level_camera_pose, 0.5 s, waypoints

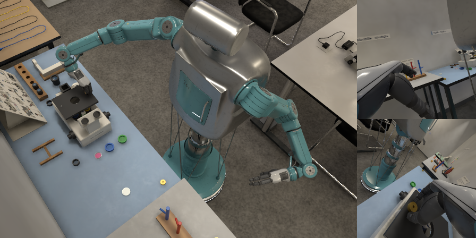R -397 1291 995, 0 100 0, 69 0 -72, 17, tips 14 25 124, 16 69 126, 6 45 69. L 438 1320 552, -72 67 15, 63 55 54, 96, tips 15 12 123, 21 -106 124, 4 -106 125. Base. Camera 1471, 5 84 54, 100 -6 0
R401823499500600500569500428017t500500500i500500500m500500500 L609830388428567515563555554096t500500500i500500500m500500500 B500500500

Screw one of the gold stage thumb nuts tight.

R401823499500600500569500428000t489512500i512487499m500500499 L609830388429568515564555554096
